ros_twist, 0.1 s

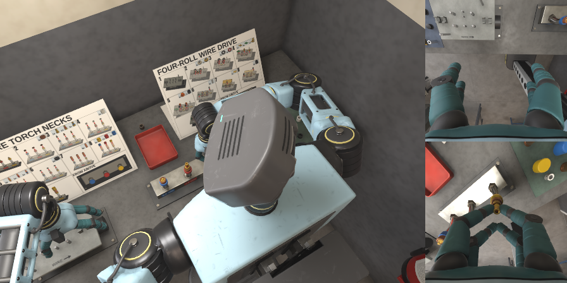R 341 -43 162, 0 0 -100, -58 -82 0, 5, tips 19 -9 130, 19 12 131, -19 7 130, -19 -4 131. L 244 375 333, 0 0 -100, 0 -100 0, 112, tips 19 66 131, 19 -66 131, -19 -66 131, -19 66 131. Base. Camera -88 165 1079, 45 -23 -86, -49 -87 -2

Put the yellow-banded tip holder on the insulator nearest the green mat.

right_twist: {linear: {x: 0.011, y: 0.007, z: 0.000}, angular: {x: 0.02, y: 0.01, z: -0.70}}
right_gripper: {position: 0.000}
right_thumb: {thumb_x: 0.000, thumb_y: 0.000, thumb_z: 0.000}
right_index: {index_x: 0.000, index_y: 0.000, index_z: 0.000}
right_middle: {middle_x: 0.000, middle_y: 0.000, middle_z: 0.000}
right_ring: {ring_x: 0.000, ring_y: 0.000, ring_z: 0.000}
left_twist: {linear: {x: 0.000, y: 0.000, z: 0.000}, angular: {x: 0.00, y: 0.00, z: 0.00}}
left_gripper: {position: 0.112}
left_thumb: {thumb_x: 0.000, thumb_y: 0.000, thumb_z: 0.000}
left_index: {index_x: 0.000, index_y: 0.000, index_z: 0.000}
left_middle: {middle_x: 0.000, middle_y: 0.000, middle_z: 0.000}
left_ring: {ring_x: 0.000, ring_y: 0.000, ring_z: 0.000}
cmd_vel: {linear: {x: 0.000, y: 0.000}, angular: {z: 0.00}}
